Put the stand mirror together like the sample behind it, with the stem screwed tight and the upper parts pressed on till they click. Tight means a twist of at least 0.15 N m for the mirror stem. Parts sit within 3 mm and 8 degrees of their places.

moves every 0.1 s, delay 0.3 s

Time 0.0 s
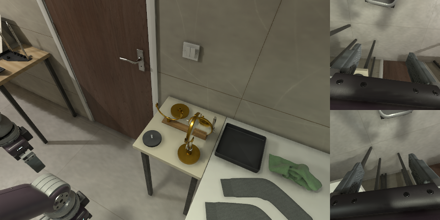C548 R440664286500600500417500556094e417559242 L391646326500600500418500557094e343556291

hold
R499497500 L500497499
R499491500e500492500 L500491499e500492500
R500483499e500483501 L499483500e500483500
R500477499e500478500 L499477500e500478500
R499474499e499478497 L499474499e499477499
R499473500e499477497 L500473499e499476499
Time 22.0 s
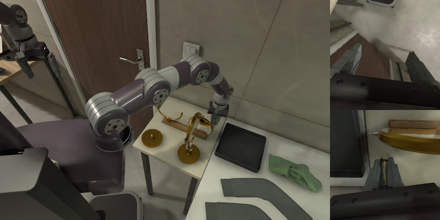C548 R568702414500600500403500524015e525597386 L382621405500600499400500491094e367531347

R456495530500472501500
R456496531500473500500
R455496530500473500500
R456496530500472501500
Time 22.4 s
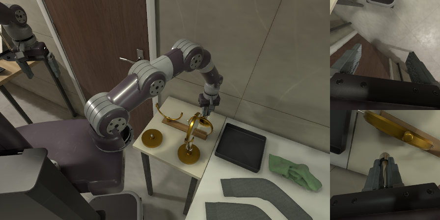C548 R554695423500600500401500484015e518588393 L382621405500600499400500491094e367531347

R455496528500471501500
R453496521501469501500
R450495511501466501500
R452495493501464501500
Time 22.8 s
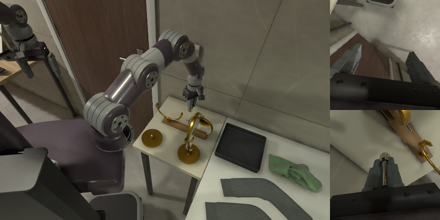C548 R536694437500600499416500446015e507585402 L382621405500600499400500491094e367531347

R455495476500465500500
R462495463500468500500
R467495457500470501500
R469495454499472501500
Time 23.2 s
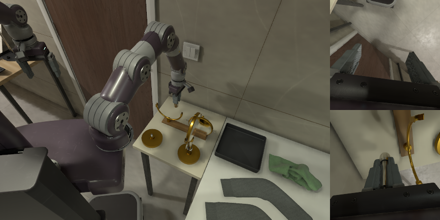C548 R516693442500600500451500413015e495579407 L382621405500600499400500491094e367531347

R470496454499473501500
R470496454499472501500
R470496454500472500500
R470499454500471500500
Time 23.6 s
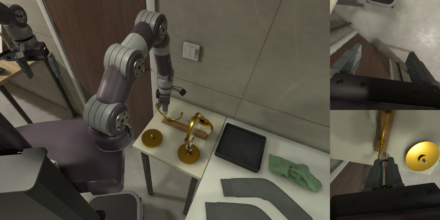C548 R501692425500600500495500400015e489570403 L382621405500600499400500491094e367531347

R472504457499471500500e494501502 Le500501500
R481513470499475500500
R490519484500480501500
R496514494500489501500
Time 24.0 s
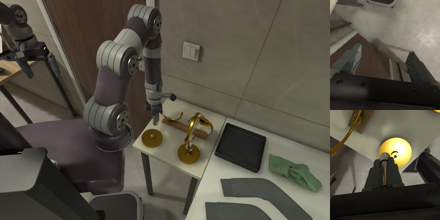C548 R488691406500600501536501407015e485565400 L382621405500600499400500491094e367531347

R499505498500496500500
hold
R499498499
R500499500
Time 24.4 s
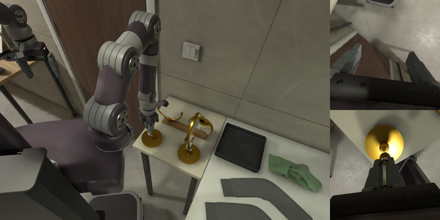C548 R483698398500600500561500421015e485571404 L382621405500600499400500491094e367531347

R503503502
R506508504
R505511504
R501511501
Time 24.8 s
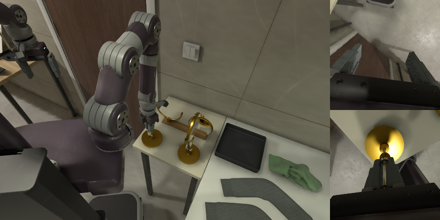C548 R483698398500600500562500422015e485572404 L382621405500600499400500491094e367531347

R499506499
hold
hold
hold
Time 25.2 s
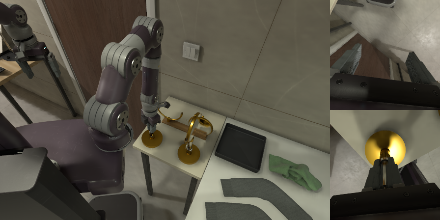C548 R485702400500600499562500422015e487576405 L382621405500600499400500491094e367531347

R500499499
hold
R499501499
R499504499
R500505499500514500500
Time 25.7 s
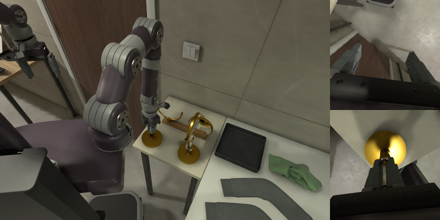C548 R485703400500600500562500422015e487577406 L382621405500600499400500491094e367531347

R500503499500537500500
R500501499500554499500
R500502499500560499500
R500502499499560500500
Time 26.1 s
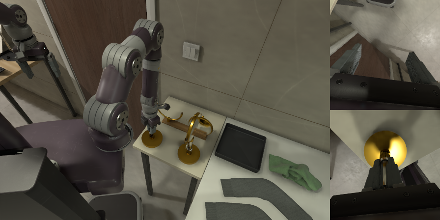C548 R485705400500600500556500417015e488579406 L382621405500600499400500491094e367531347

R500502499499560500500
R499502499499560499500
R499502499499561499500
R500502499499561500500
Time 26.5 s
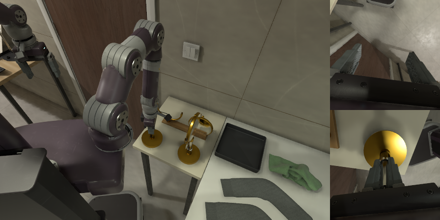C548 R485705400499600501476500403015e488579406 L382621405500600499400500491094e367531347

R500502500499560500500
R500502500499560500500
R500502500499561500500
R500502500499561500500
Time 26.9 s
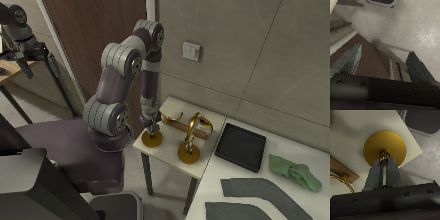C548 R484705399500600501410500457015e488579406 L382621405500600499400500491094e367531347

R500502500499560500500
R500502500499560500500e501503504 Le500501500
R500502500499561500500 Le500498501
R500502500499561500500
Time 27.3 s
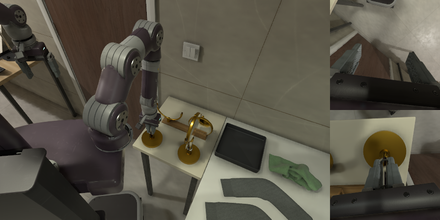C548 R484705399500600501410500543015e487579406 L382621405500600499400500491094e367531347

R500502500500561500500
R501502500500560500500
R501502500500560500500
R501502500500561500500
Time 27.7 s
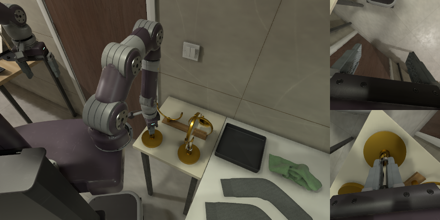C548 R484705400501600500477500597015e487579407 L382621405500600499400500491094e367531347

R501502499500561500500
R501501499500560500500
R501500499500560500500
R501500499500548500500
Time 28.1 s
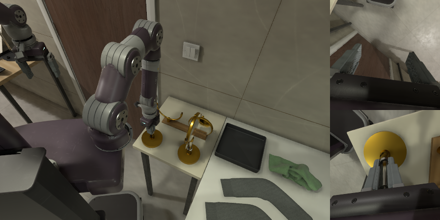C548 R484705400500600500561500579015e487579406 L382621405500600499400500491094e367531347

R500499499500524500500
hold
hold
hold
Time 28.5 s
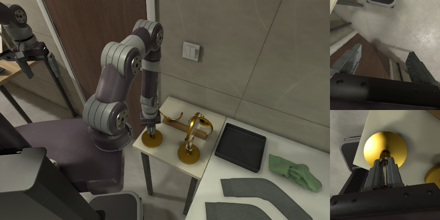C548 R484705400500600500600500510015e487579406 L382621405500600499400500491094e367531347

R500500499500500500514
R500500499500500500511
hold
hold
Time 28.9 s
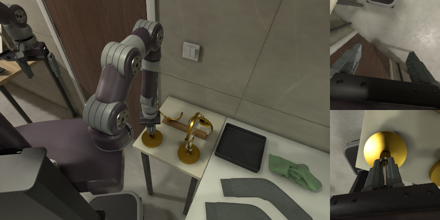C548 R484705400500600500600500504015e487579406 L382621405500600499400500491094e367531347

R499498499500487500500
R499498499500463500500
R499498499500446500500
R500499499500441500500
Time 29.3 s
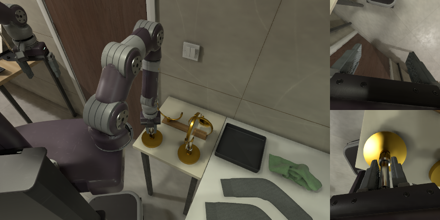C548 R485705400500600500600500504026e487579406 L382621405500600499400500491094e367531347

R500499499500440501500
R499499499500440501500
R499499499500440500500
R500499499500440500500
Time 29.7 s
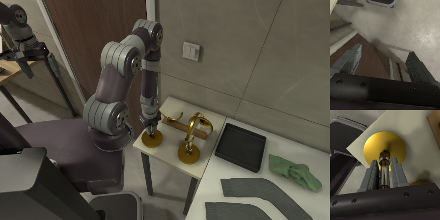C548 R484705400500600500575500566026e487579406 L382621405500600499400500491094e367531347

R500499499500440500500
R500499499500440501500
R499499499500440501500e502501503 Le500501500
R499499500501440500500
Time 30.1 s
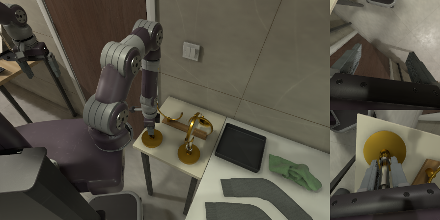C548 R484705400500600500496500600026e487578406 L382621405500600499400500491094e367531347

R499500499500440500500
R500499499500440500500
R500499499500440500500
R499499499500440500500
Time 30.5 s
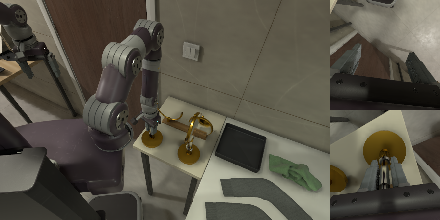C548 R484705400500600500420500559026e487579406 L382621405500600499400500491094e367531347

R499499499500440500500
R499499499500440500500
R500500499500441501500
R500500499500441501500
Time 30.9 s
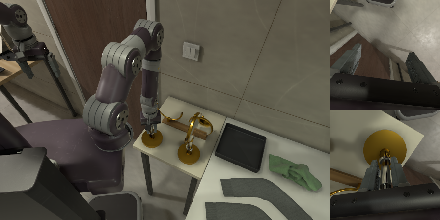C548 R484705400500600500403500475026e487579406 L382621405500600499400500491094e367531347

R499499499501440500500
R499499499501440500500
R499499499500440500500
R500499499500440500500
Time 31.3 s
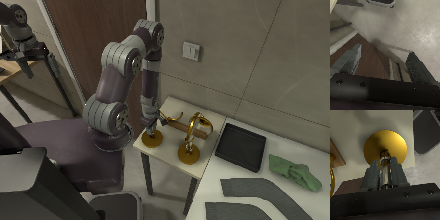C548 R485705400499600500458499409026e488579406 L382621405500600499400500491094e367531347

R500499499500453500500
R500499499501477500500
hold
R499499499500500500500
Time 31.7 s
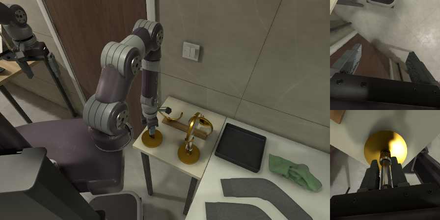C548 R484705400500600500545500410026e487579406 L382621405500600499400500491094e367531347

hold
hold
R500499499500500500474
hold
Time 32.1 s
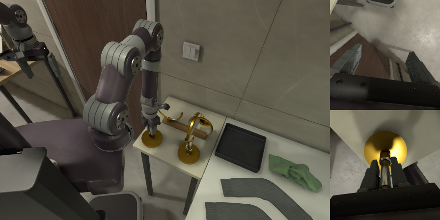C548 R484705400500600500562500421026e487579406 L382621405500600499400500491094e367531347

hold
hold
R499499500500513499500
R499500499500537499500
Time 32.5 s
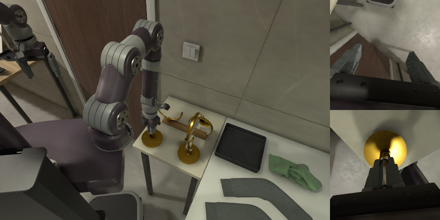C548 R484705400499600500562500421015e487579406 L382621405500600499400500491094e367531347

R500501499500554499500
R499502499499560499500
R499502499499561499500
R499502499499560499500
